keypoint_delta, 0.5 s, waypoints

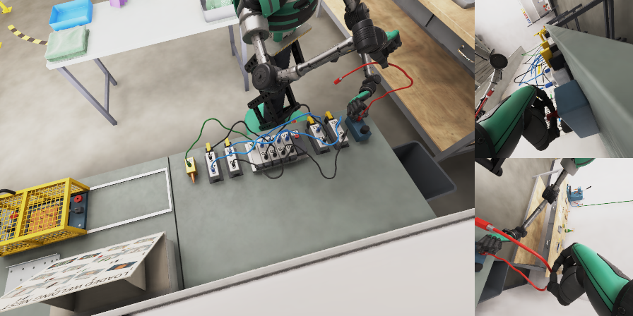R 443 568 618, 65 74 -20, 30 -1 95, 0, tips 17 38 108, 19 53 109, 7 46 62, -10 43 56, -22 42 51. L 491 917 644, 7 16 -99, 99 13 9, 2, tips 14 -34 106, 19 -57 109, 7 -45 62, -11 -43 56, -22 -41 51. Base. Camera 992, -8 89 45, 100 9 0

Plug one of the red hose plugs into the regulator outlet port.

R499500501t501510494i502491494m500500500r500500500l500500500 L498494500496500500505501501t503485490i504516488m500500500r500500500l501501501 B500500500
